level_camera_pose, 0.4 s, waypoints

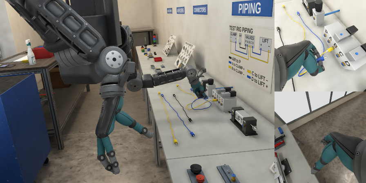R -39 315 514, 55 82 -13, -72 40 -57, 96, tips 15 -12 123, 21 106 124, 4 106 125, -13 107 122. L 397 580 1496, 39 80 -45, -11 -45 -89, 3, tips 18 -33 106, 18 -59 107, 6 -45 63, -10 -44 55. Base. Camera 1447, -3 31 95, 100 9 0
R490579378555582487428540443096t500500500i500500500m500500500r500500500 L599645624539580455489455411003t500500500i500500500m500500500r500500500 B500500500

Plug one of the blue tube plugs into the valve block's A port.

L604651638543580459504453412000t501492496i501508497m500500501r500501500
